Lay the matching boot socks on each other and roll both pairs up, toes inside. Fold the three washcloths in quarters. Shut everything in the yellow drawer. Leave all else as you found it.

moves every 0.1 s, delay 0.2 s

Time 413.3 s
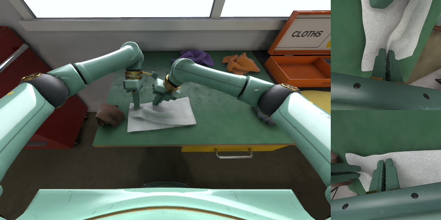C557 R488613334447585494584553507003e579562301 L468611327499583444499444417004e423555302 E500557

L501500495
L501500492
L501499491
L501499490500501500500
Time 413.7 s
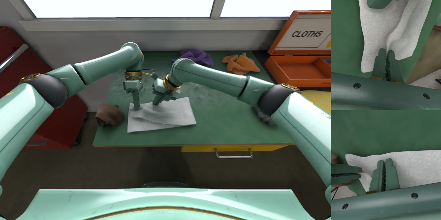C557 R488613334447585494584553507003e579562301 L468611325499583444499444417004e422556302 E500557

L501499490
L501499490
L501499490
L501499492
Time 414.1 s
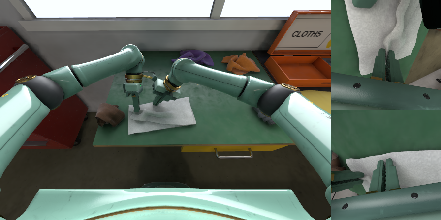C557 R488613334447585494584553507003e579562301 L469610321499583444499444417004e419556301 E500557

L501499495
hold
L500500499
hold
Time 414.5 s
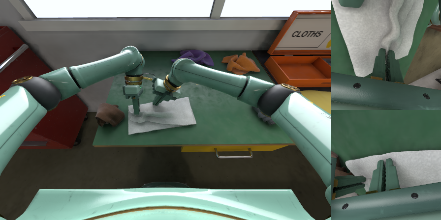C557 R488613334447585494584553507003e579562301 L469610319499583444499444417004e417556301 E500557

hold
L500500500502498500514
L500501500505496500503
L499502500507495500500
L499503499508494501500
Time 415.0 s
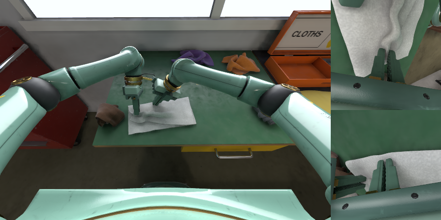C557 R488613334447585494584553507003e579562301 L469611319500584446500446416018e417556300 E500557

L499503499509493501500
L500502499509494500504
L500502499510497500500
L500503498511499501504
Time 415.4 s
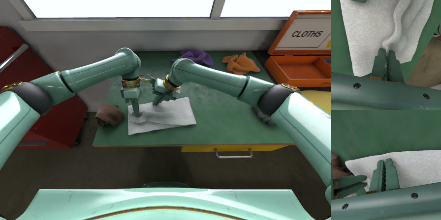C557 R488613334447585494584553507003e579562301 L469612319503590456508456411008e412558298 E500557

L500502497511500501500e491507492
L500502497511500501509
L500502496511500501500
L500502495511500501511
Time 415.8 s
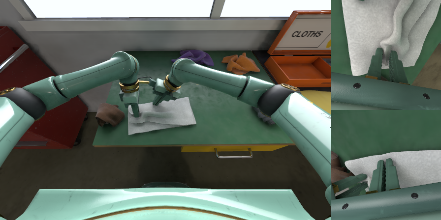C557 R488613335447585494584553507003e579562301 L469613318503596471510471405023e407560295 E500557

L500502493511500501500
L500503492511500502518
L500503491509500502500
L501503491507500501508
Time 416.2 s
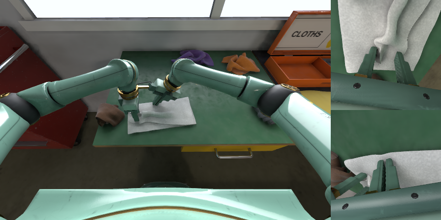C557 R488613335447585494584553507003e579562301 L469613316501599487511487401047e404562292 E500557

L501503491505500500500
L500502492
hold
hold
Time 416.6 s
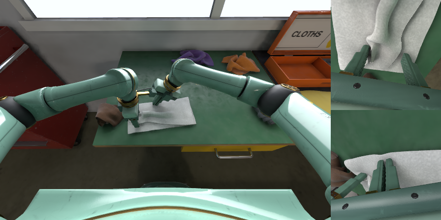C557 R488613335447585494584553507003e579562301 L470614313500600498511498401060e402563290 E500557

L500502499
hold
L500501499
L499499500
L499496501499500501503
L498493502
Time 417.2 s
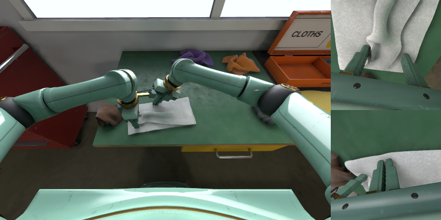C557 R488613335447585494584553507003e579562301 L470614312500600498511498401060e401563290 E500557

L497492504500500500488
L495493507500498500500
L494496509500496500494
L494500509501496501500
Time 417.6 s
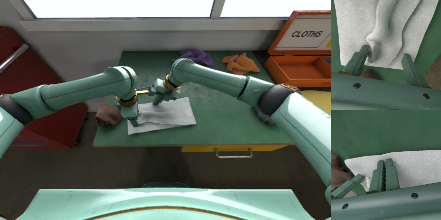C557 R488613334447585494584553507003e579562301 L469611313500600498511498401051e401561290 E500557

L494504508501496501500
L496507505
L499509503
L500508501
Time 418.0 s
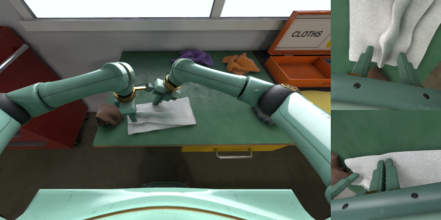C557 R488613335447585494584553507003e579562301 L466611317499600499517499401045e400560290 E500557

L500506499
L500504499
hold
hold
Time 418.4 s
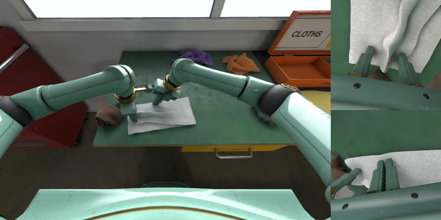C557 R488613335447585494584553507003e579562301 L466614318499600499517499402045e400562290 E500557

L500502499500500500505
L500502497
L500503496500500500509
L501503495
L501503494500500500510
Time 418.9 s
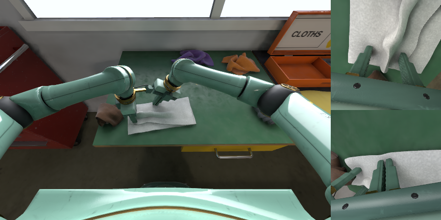C557 R488613335447585494584553507003e579562301 L466615318499600499517499402049e400562289 E500557

L501503493
L501503493500500499509
L501503493
L501503493499500500510
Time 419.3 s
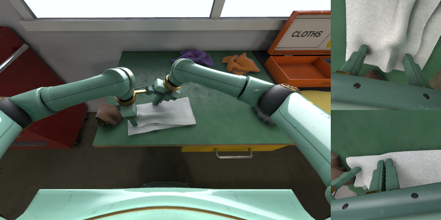C557 R488613335447585494584553507003e579562301 L466615316499600500517500402067e400563289 E500557

L501503493
L502503493500500500509
L501503493
L501503494500500500505
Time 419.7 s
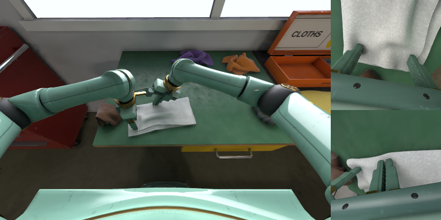C557 R488613335447585494584553507003e579562301 L467615314499600500517500402084e399563289 E500557

L501503495
L500503496
L500503497499500500500
hold
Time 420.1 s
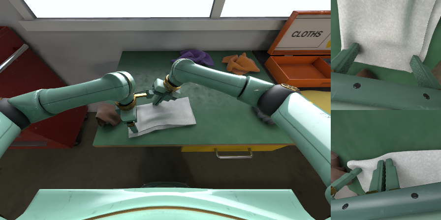C557 R488613335447585494584553507003e579562301 L467615312500600500518501402095e399563289 E500557

hold
R504494499 L499495498
R508486498500500499508 L498485497
R516481496501500496500 L495475499
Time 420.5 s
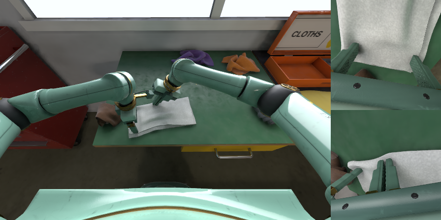C557 R488613335447585494584553507003e579562301 L467615312500600500518500402096e399563289 E500557

R523479492501499491517 L492468502
R530480490501499487500 L488467505
R534483490502498485511 L484468507
R535485489502498484500 L482469507
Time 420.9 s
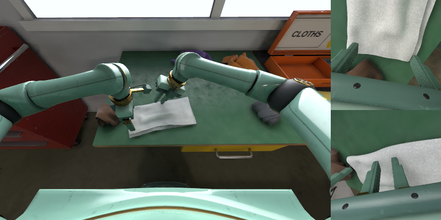C557 R494606333452588495587548508022e584556302 L465605311500600500518500402097e397556290 E500557

R535487489501498483509 L481469506500500500497
R535491490501499485500 L479471505500498500507
R535497492501499488506 L476473505500496500500
R535505493500499493500 L476475506500495500500e486485489
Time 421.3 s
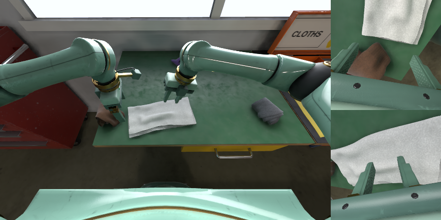C557 R508600329473596497595528511042e590545303 L458592314500600500518500402094e391546289 E500557

R533511495 L477476506499495500496e488487490
R527511497 L481481504499496501500
R519509498 L486486503
R510504499500500499500 L492493502
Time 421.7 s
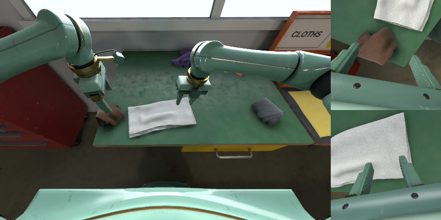C557 R522601326483599498598517512048e598542300 L448582317501600500524500403092e385539284 E500557

R504501499500500499505
hold
hold
L500499499
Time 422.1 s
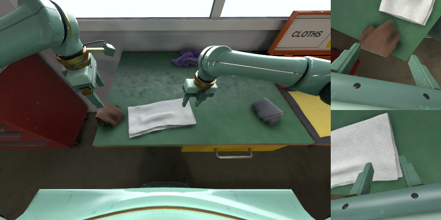C557 R528604326484599497598516513048e602543297 L445578318500600499526499403090e383537283 E500557

R500500500500500500505
R500500500500500500505
R499500499500500500497
R500499499
hold
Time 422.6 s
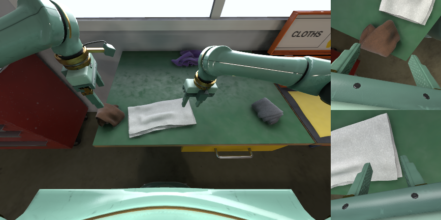C557 R528604326484599497598516512053e602543297 L445578318500600499525499403090e383537283 E500557

hold
hold
R499504500500499500500
R498509501500498499500
R498514501500497498500
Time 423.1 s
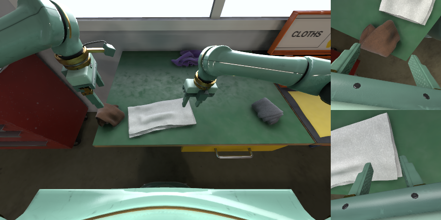C557 R528604326484599497598516513050e602543297 L445578318500600499525499403090e383537283 E500557

R497516500501497498500
R497518500501497498500
R498517500
R499514500
